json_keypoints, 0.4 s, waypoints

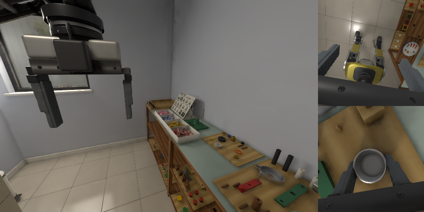R 177 -776 871, -11 -48 -87, -97 24 -1, 51. L 340 33 1316, 0 0 -100, 0 -100 0, 110. Base. Camera 129 -28 1392, 91 -28 -30, -29 -96 0
{"right": {"points": [189.9, -718.4, 975.9, 211.5, -784.6, 871.8, 142.4, -767.2, 870.8]}, "left": {"points": [339.9, 32.5, 1435.9, 339.9, -32.4, 1315.9, 339.9, 97.6, 1315.9]}, "base": [0.0, 0.0, 0.000]}

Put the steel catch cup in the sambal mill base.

{"right": {"points": [203.8, -711.0, 1005.2, 219.2, -776.8, 901.5, 159.7, -761.8, 901.2]}, "left": {"points": [340.3, 33.0, 1435.3, 340.3, -32.1, 1315.3, 340.4, 97.9, 1315.3]}, "base": [-0.1, 0.0, 0.000]}
